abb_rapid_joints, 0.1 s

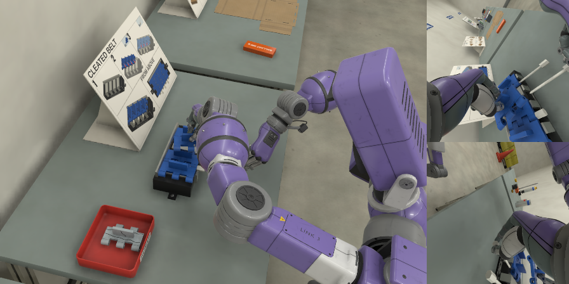R joints -40 98 67 129 -77 36 110, 461 -195 879, 57 6 -82, -11 99 0, 1, tips 15 35 124, 16 59 125, 7 44 65, -9 34 65. L joints 137 2 -96 72 83 -49 -7, 617 -164 961, 41 11 -91, -27 96 0, 1, tips 16 -38 123, 22 -55 125, 5 -54 125, -10 -33 66. Torso joints 309. Base. Camera 322 687 1818, 19 -69 -70, -94 -33 7
T_ROB_R: MoveAbsJ [-40.2,98.0,67.4,129.1,-77.0,35.8,109.7], vmax, fine, tool0;
T_ROB_R: g_MoveTo 1.0;
T_ROB_R: Set_thumb [15.0,35.4,123.6];
T_ROB_R: Set_index [15.7,59.1,125.3];
T_ROB_R: Set_middle [6.7,43.7,65.1];
T_ROB_R: Set_ring [-9.0,34.1,65.4];
T_ROB_L: MoveAbsJ [137.2,2.5,-96.2,71.8,83.3,-49.4,-6.6], vmax, fine, tool0;
T_ROB_L: g_MoveTo 1.5;
T_ROB_L: Set_thumb [15.6,-37.7,123.4];
T_ROB_L: Set_index [21.6,-54.7,125.0];
T_ROB_L: Set_middle [5.1,-53.7,124.5];
T_ROB_L: Set_ring [-9.7,-33.5,65.7];
Set_torso [308.7];
Set_base [0.0,0.0,0.0];

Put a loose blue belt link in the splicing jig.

T_ROB_R: g_MoveTo 0.0;
T_ROB_R: Set_thumb [20.3,69.9,105.1];
T_ROB_R: Set_index [23.4,23.5,104.5];
T_ROB_R: Set_middle [6.6,43.6,64.9];
T_ROB_R: Set_ring [-9.2,34.9,64.5];
T_ROB_L: MoveAbsJ [133.2,-1.7,-91.4,60.6,91.3,-49.6,-26.8], vmax, fine, tool0;
T_ROB_L: g_MoveTo 0.0;
T_ROB_L: Set_thumb [19.4,-71.2,105.5];
T_ROB_L: Set_index [19.1,-34.8,115.1];
T_ROB_L: Set_middle [4.9,-38.1,115.7];
T_ROB_L: Set_ring [-9.7,-33.4,65.7];
